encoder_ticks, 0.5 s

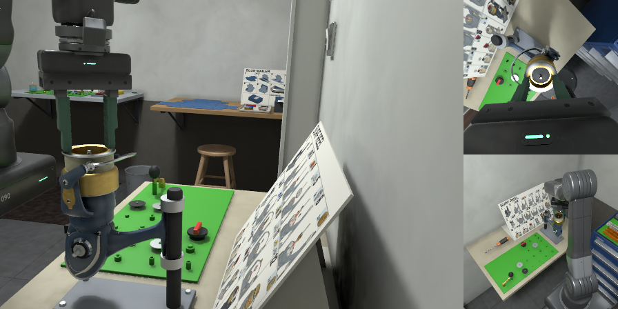R joints 25 32 84 0 64 24, 475 -270 248, 0 0 -100, -76 -65 0, 47. Torso joints 471. Base. Camera 747 -768 373, -13 96 -25, 99 15 5
2337,2417,3000,2045,2776,2321,47,471,0,0,2048

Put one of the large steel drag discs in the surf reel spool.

2299,2384,2998,2044,2807,2360,53,471,0,0,2048
